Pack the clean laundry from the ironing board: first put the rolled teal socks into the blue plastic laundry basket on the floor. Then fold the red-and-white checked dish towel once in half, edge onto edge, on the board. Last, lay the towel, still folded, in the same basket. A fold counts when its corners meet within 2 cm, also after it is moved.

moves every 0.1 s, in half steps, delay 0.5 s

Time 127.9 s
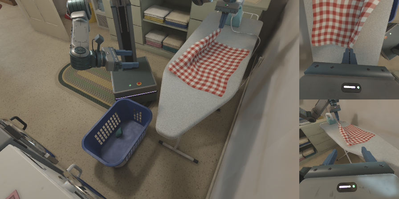C551 R481611398588530537539499408079e407588462 L597622477493598483415503553001e577610562

L571570455511500494500
L567570458508500494500
L558564463506500495500
L547556469503500495521
L528538480502500496500
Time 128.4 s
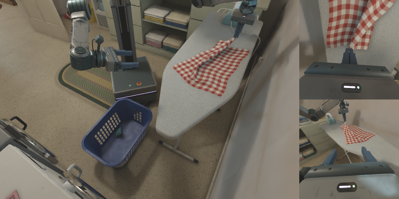C551 R481611398588531537539499408079e407589462 L617631465496600495416500554001e572605541

hold
hold
hold
hold
hold
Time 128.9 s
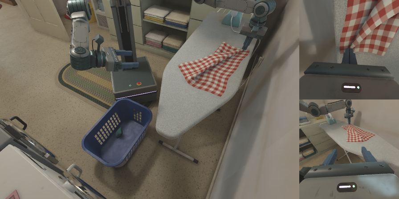C551 R481611398588530537539499408079e407589463 L630644457498600500416499554001e570593525

hold
hold
hold
hold
hold
L497502500
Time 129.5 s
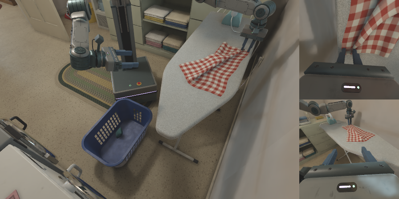C551 R481611398588530537539499408079e407589462 L631645457500600500416500554022e569591523

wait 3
L497466497
L493432495502502499500
L477420488503508495500
L454436481508516491500
L426468470513526487500
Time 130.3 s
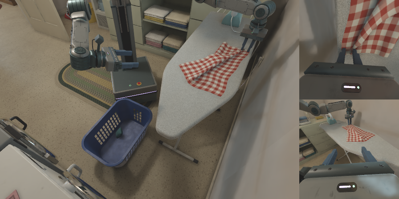C551 R481611398588530537539499408079e407589462 L631645457500600500416500554022e569591523

L407492459516532485503
R499506493 L394508455517536483500
L386510456516536482500
L382508457515536483500
L382506460515534483500
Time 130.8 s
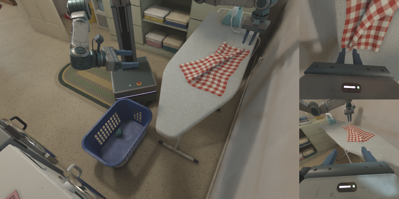C551 R481611398588530537539499408079e407589462 L624632454505600503421502561022e567593522

L380502461513532484500
L380502464512532483500
L378500465510530484503
L378498468510528484500
L377494469509526485500
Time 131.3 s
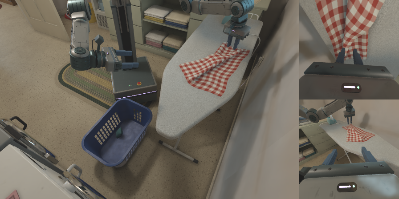C551 R481611398588530537539499408079e407589463 L603633446518598511438503579025e554603517

L376492472509524485504
L375490476508522488500
L377488479508520488500
L375488483507518489500
L382488485507516489500
